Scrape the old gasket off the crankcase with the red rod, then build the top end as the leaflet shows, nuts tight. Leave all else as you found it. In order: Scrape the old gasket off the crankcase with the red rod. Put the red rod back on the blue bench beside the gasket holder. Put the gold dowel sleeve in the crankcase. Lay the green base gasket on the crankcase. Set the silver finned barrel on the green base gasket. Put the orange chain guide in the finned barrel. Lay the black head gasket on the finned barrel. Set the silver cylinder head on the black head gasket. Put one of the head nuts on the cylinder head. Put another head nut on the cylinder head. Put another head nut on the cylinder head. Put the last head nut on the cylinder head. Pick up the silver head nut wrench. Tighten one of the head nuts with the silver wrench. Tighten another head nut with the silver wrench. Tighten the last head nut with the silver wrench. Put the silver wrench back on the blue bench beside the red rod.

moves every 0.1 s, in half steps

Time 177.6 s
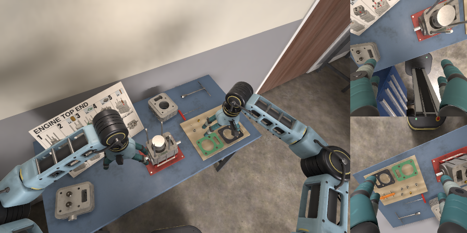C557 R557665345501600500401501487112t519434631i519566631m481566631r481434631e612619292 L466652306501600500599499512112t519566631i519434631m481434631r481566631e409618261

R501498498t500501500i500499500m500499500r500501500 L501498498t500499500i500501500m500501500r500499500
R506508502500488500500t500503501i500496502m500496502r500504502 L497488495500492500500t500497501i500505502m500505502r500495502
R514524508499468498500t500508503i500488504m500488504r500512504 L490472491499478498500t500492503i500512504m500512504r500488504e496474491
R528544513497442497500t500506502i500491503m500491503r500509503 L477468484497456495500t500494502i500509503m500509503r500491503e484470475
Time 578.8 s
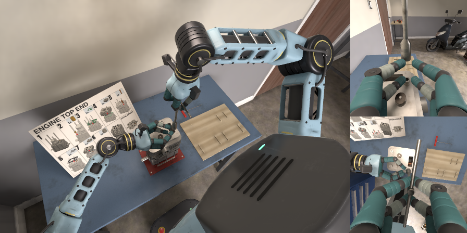C557 R508612337492599509579501561000t519501626i519507632m481499627r481501629e586573346 L501656335589525539540501408010t518513631i519487631m481487631r481512631e429652240

Lr500501500
hold
hold
L498500499
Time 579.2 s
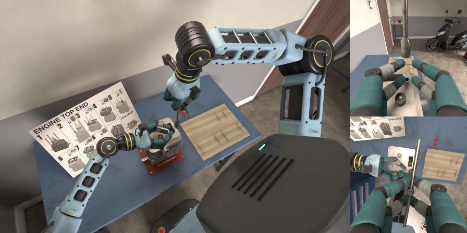C557 R509612337492599509579501561000t519501626i519507632m481499627r481501629e586573346 L501656335589525539540501408010t518513631i519486631m481487631r481513631e429652240

hold
hold
hold
R497510495500498500500 L502500501
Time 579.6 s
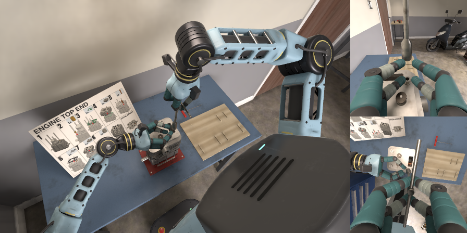C557 R508612337492599509579501561000t519501626i519507632m481499627r481501629e586573346 L501656335589525539540501408010t518513631i519486631m481487631r481513631e429652240

R493520494 L501500502
R492528492
R490530491500498500500
R490532489 L502498501
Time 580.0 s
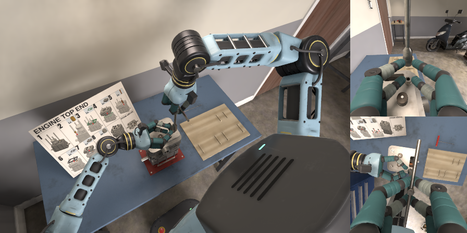C557 R507617336493599509579500562000t519501626i519507632m481499627r481501629e585574347 L501656335589525539540501408010t518513631i519486631m481487631r481513631e429653241

R488532489500496500500
R488526489
R488520491
R484512490
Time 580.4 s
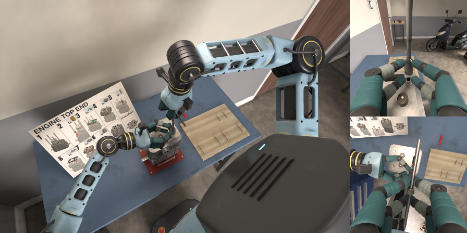C557 R505622334493599508578500563000t519501626i519507632m481499627r481501629e583575347 L501656336589525539540501408011t518513631i519486631m481487631r481513631e429653241

R482508489
R484508490
R489510493
R495512495
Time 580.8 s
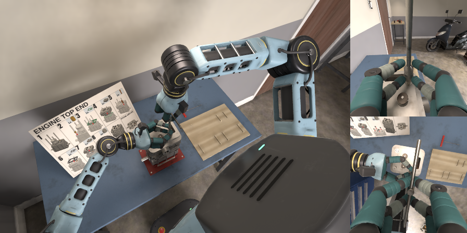C557 R502623333493599509578500563000t519501626i519507632m481499627r481501629e580575347 L501656336589525539540501408011t518513631i519486631m481487631r481513631e429653241

R501512496e498500499
Re501498498
hold
hold
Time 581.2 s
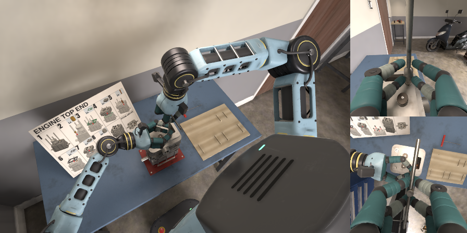C557 R502625333493599508578500563000t519501626i519507632m481499627r481501629e580575347 L501656336589525539540501408011t518513631i519486631m481487631r481513631e429653241

R501500498 L501500498
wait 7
L502500501
hold
hold
L502498501
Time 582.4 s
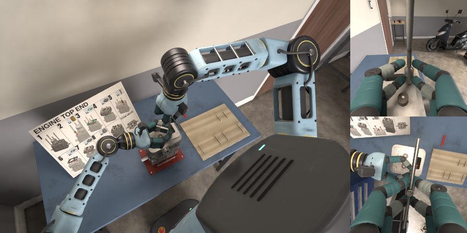C557 R502625333492599509578500563000t519501626i519507632m481499627r481501629e580575347 L501656336589525539540501408011t518513631i519486631m481487631r481513631e429653241

Rt500528477i500452444m500461454r500542449 L502498499
L503500497
L505500495
hold
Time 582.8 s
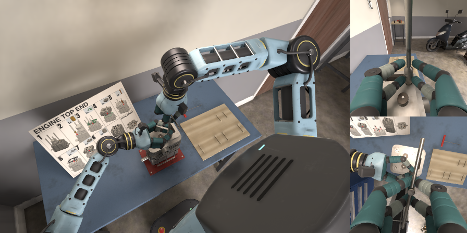C557 R502625333492599508578500563000t519501626i519507632m481499627r481501629e580575347 L501656336589525539540501408011t518513631i519486631m481487631r481513631e429653241

L502498499
Rt500528476i500452443m500460453r500542448 L501498502
R502498499i500451442m500460452r500542447
Rt500529476
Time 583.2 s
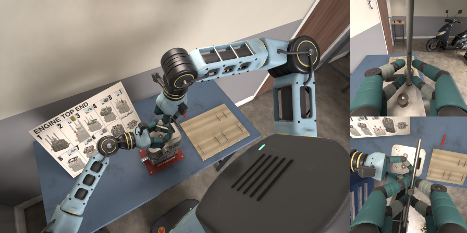C557 R502625333493599508578500563000t519501626i519507632m481499627r481501629e580575347 L501656336589525539540501408011t518513631i519486631m481486631r481514631e429653241

Rt500529475i500451440m500460450r500543445 L502500499
L503500497
hold
L505500497
hold
L504500501
hold
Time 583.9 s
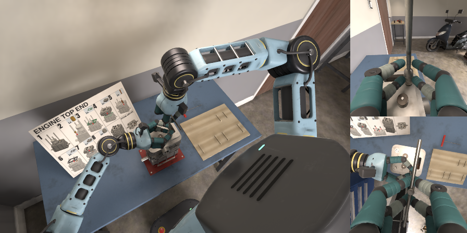C557 R502625333493599508578501563000t519501626i519507632m481499627r481501629e580575347 L502656336589525539540501408011t518513631i519486631m481486631r481514631e429653241

L502498501r500499500
L502498499
L505498497
Lr500498500
L505498497
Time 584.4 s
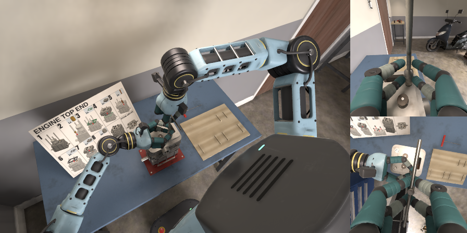C557 R502625333493599508578500563000t519501626i519507632m481499627r481501629e580575347 L502656336589525539540501408011t518513631i519486631m481486631r481514631e429653242

hold
hold
L502498499
Lm500501499
hold
hold
Lm500502499
hold
L504498499r500499499
Lm500502500
hold
Lr500498499
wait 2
R508500500
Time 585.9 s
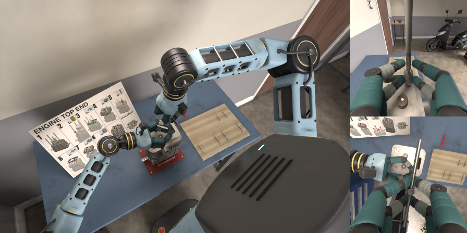C557 R502625333493599508578500563000t519501626i519507632m481499627r481501629e580575347 L502656336589525539540501408011t518513631i519486631m481486631r481514631e429653242

R512500503
R514502504 Lr500498500
R512504503
R508508502
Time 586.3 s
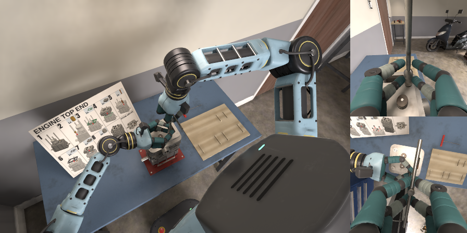C557 R503625334492599509578501563000t519501626i519507632m481499627r481501629e582576348 L502656336589525539540501408011t518513631i519486631m481486631r481514631e429653242

R506510500 L501500498t500505501i500495500m500497500r500504500
L486498492m500496500r500505500
L469496486t500506500i500494500m500495499r500506499
L456496478t500507500i500493500m500492500r500508500
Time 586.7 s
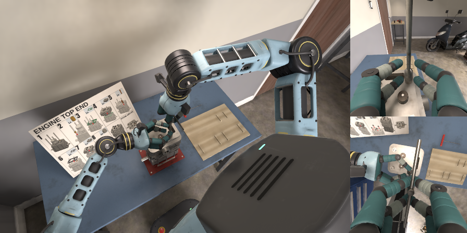C557 R504627334492599508578501563000t519501626i519507632m481499627r481501629e582576348 L499656335589525539540501408021t518519631i519481631m481482631r481518631e429652240

L453498475t500504500i500495500m500495500r500505500
L453496473t500508500i500491500m500491500r500509500
L457496476
L472496482
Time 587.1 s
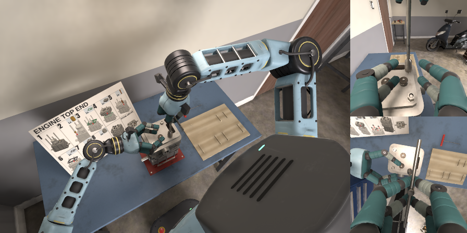C557 R504627334492599508578501563000t519501626i519507632m481499627r481501629e582576348 L491655331589525539540501408037t518527631i519473631m481474631r481526631e426651234

R502500499
Lt500501500
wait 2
Rt500525479i500453448m500463458r500540453
Rt500507495i500471477m500482485r500521481
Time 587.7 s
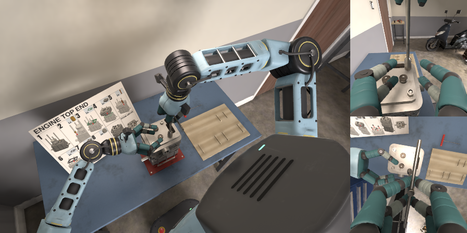C557 R504627334492599508578500563000t519501626i519507632m481499627r481501629e582576348 L490655330589525539540501408040t518528631i519472631m481472631r481528631e426651233

Rt500481504i500506497m500516502r500486500
Rt500472505i500521499m500529504r500472502
Rt500474505
Rr500484501
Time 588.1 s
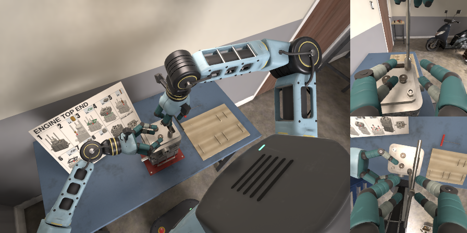C557 R504627334492599509578500563026t519478630i519520631m481519630r481480631e582576348 L490655330589525539540501408040t518528631i519472631m481472631r481528631e426651233

hold
hold
R502484501499500498500m500502500
R503456503491500494500r500499500
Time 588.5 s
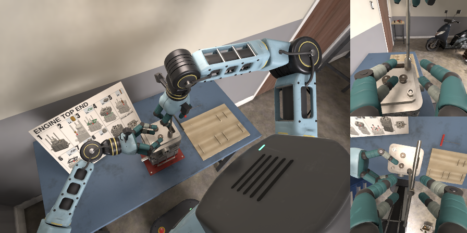C557 R504626334493599508578500563039t519472631i519528631m481527631r481473631e582576348 L490655330589525539540501408040t518528631i519472631m481472631r481528631e426651233

R505434505488500491500
R504426507486500490500 L501500498
R502440507488500491500
R503464503
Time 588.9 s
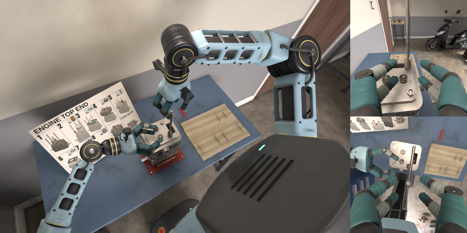C557 R504615335499600500578501563040t519472631i519528631m481528631r481472631e580574347 L490655330589525539540501408040t518528631i519472631m481472631r481528631e426651233

R502484501
hold
hold
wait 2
Rt500506502i500498503m500497502r500503502
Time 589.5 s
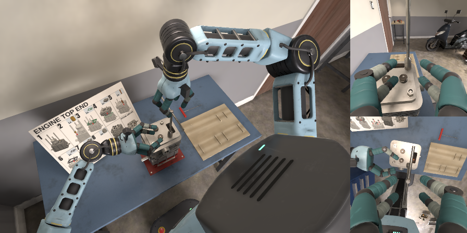C557 R504614336500600500578501563040t519472631i519528631m481528631r481472631e579574346 L490655330589525539540501408040t518528631i519472631m481472631r481528631e426651233

Rt500527503i500492506m500493506r500506506
Rt500545497i500488508m500486508r500514508
Rt500557484i500483506m500485507r500515507
Ri500489503
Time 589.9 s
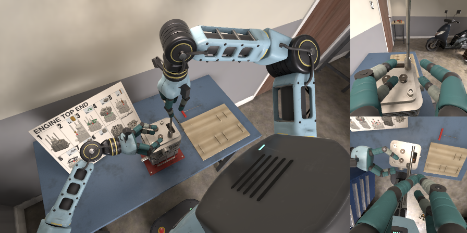C557 R504614336500600500578501563000t519515631i519524640m481517640r481483640e579574346 L490655330589525539540501408040t518528631i519472631m481472631r481528631e426651233

Rt500525486i500492501r500507501
Rt500514491i500488500m500495499r500504499
Rt498507495i500485498m500496498r500503498
Rt492499499i500477489m500497491r500502491
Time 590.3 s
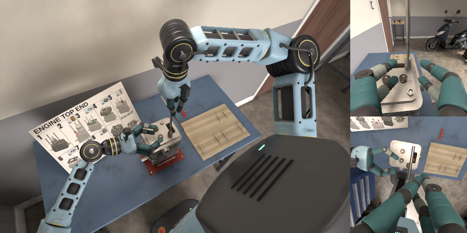C557 R504614336500600500578501563000t518518630i519529641m481510639r481490639e579574346 L490655330589525539540501408040t518528631i519472631m481472631r481528631e426651233

Rt488489503i500481476m500499477r500500477
Rt486487502i500486467m500504469r500497469
Rt489487502i500490469m500505473r500496473
Ri500496482
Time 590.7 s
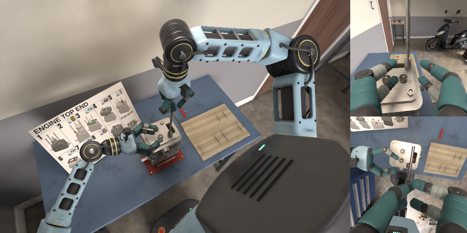C557 R504614336500600500578501563000t503504633i519513612m481511611r481489611e579574346 L490655330589525539540501408040t518528631i519472631m481472631r481528631e426651233

Rt497496500i500501494m500503493r500499492
Rt499498499i500501497m500502497r500499497
R507500498i500500496r500499498
R524506494
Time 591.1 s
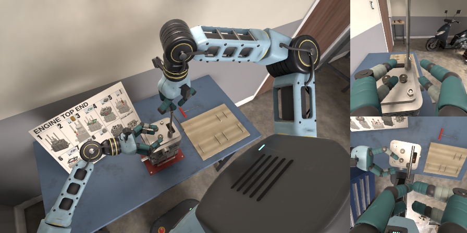C557 R505614335500600500578501563000t502501632i519513607m481513606r481488606e579574346 L490655330589525539540501408040t518528631i519472631m481472631r481528631e426651233

R547512487m500500499
R564520484e559508505
R569526483
R552536485
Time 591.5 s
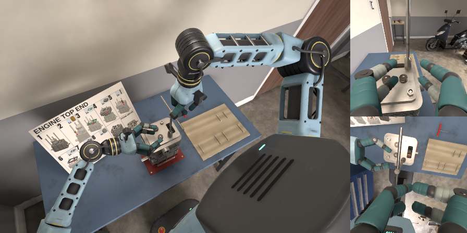C557 R514618333499600500578501563000t502501632i519513605m481513605r481487605e587575347 L490655330589525539540501408040t518528631i519472631m481472631r481528631e426650233

R525540484
R490532466500494500500
R458518446500490500500
R428504444500484500500
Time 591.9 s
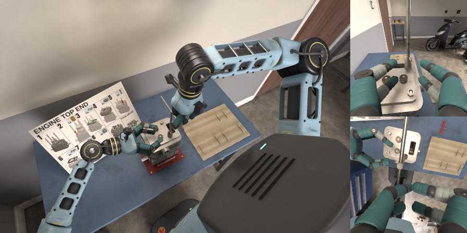C557 R512622328499600500576500566000t502501632i519513605m481513605r481487605e587576348 L490655330589525539540500408040t518528631i519472631m481472631r481528631e426650233

R405496459500482500500e400482486
R399496499500482500500e402492487
R404498535500482500500e414504490
R427502572499482502500e442518499
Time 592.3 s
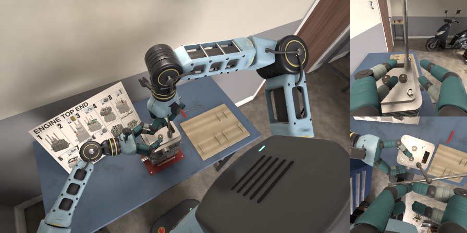C557 R496622328501600500568500573000t502501632i519513605m481513605r481487605e571574346 L490655330589525539540501408040t518528631i519472631m481472631r481528631e426651233

R459504595499482502500e473524509
R505506600499482502500t499500501e514526518
R548506595501482502500
R583506569501482502500t499500500
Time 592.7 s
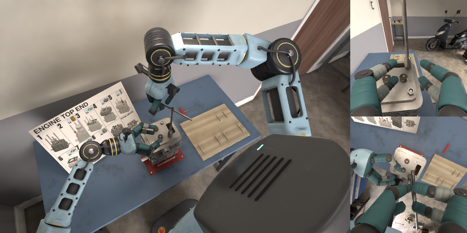C557 R496623343500600499560501580000t501500633i519513605m481513605r481487605e571578348 L490655330589525539540501408040t518528631i519472631m481472631r481528631e426651233

R602504537501484502500t500498500
R604502496502484501500t500499500
R595500461502482499500
R569496425501482498500t500501499e555496494
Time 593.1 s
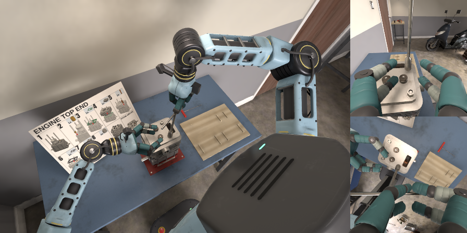C557 R511624344498600500553501585000t501499633i519513605m481513605r481487605e587581351 L490655330589525539540501408040t518528631i519472631m481472631r481528631e426651233

R539496399501482498500e523484490
R497496392499482498500t500501499
R462500401499482498500t500501500
R427502431499482498500
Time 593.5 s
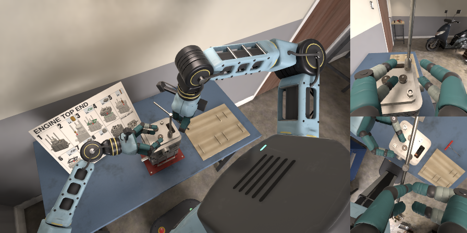C557 R512623327499600501543500590000t501501632i519513605m481513605r481487605e586578349 L490655330589525539540501408040t518528631i519472631m481472631r481528631e426651233

R408502466498482499500
R400500509498482499500
R407498546498482501500t500499500
R436496580499482502500e452514500
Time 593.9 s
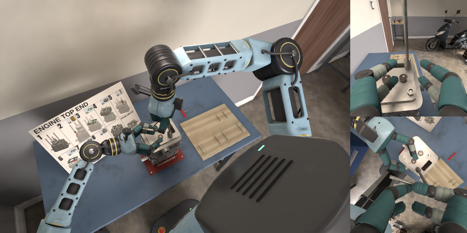C557 R496623329501600499533501594000t501501632i519513605m481513605r481487605e571577348 L490655330589525539540501408040t518528631i519472631m481472631r481528631e426651233

R472498600501482502500e486516507
R517498602501484502500e525518515
R556498587501482502500e557518519
R588496558501482502500
